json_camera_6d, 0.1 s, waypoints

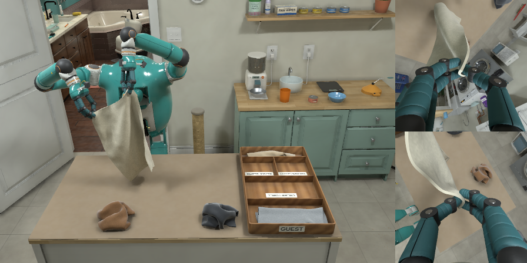R -466 -77 1596, 48 87 13, -46 38 -80, 0, tips 0 -6 146, 12 5 148, -12 5 147. L -294 -174 1547, -1 100 9, 57 8 -82, 0, tips 0 8 143, 12 -8 145, -12 -6 144. Base. Camera 1878, -3 -87 -48
{"right": {"position": [-0.466, -0.077, 1.596], "rotation": [0.747, -0.322, -0.582, -0.464, 0.375, -0.803], "gripper": 0.000, "thumb": [0.000, -0.006, 0.146], "index": [0.012, 0.005, 0.148], "middle": [-0.012, 0.005, 0.147]}, "left": {"position": [-0.294, -0.174, 1.547], "rotation": [0.825, -0.045, 0.564, 0.566, 0.083, -0.820], "gripper": 0.000, "thumb": [0.000, 0.008, 0.143], "index": [0.012, -0.008, 0.145], "middle": [-0.012, -0.006, 0.144]}, "base": [0.000, 0.000, 0.000]}

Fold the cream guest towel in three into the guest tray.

{"right": {"position": [-0.467, -0.084, 1.592], "rotation": [0.794, -0.298, -0.530, -0.423, 0.355, -0.834], "gripper": 0.000, "thumb": [0.000, 0.021, 0.130], "index": [0.012, -0.016, 0.136], "middle": [-0.012, -0.014, 0.137]}, "left": {"position": [-0.289, -0.171, 1.548], "rotation": [0.863, -0.037, 0.504, 0.504, 0.109, -0.857], "gripper": 0.000, "thumb": [0.000, -0.009, 0.133], "index": [0.012, 0.006, 0.139], "middle": [-0.012, 0.006, 0.138]}, "base": [0.000, 0.000, 0.000]}
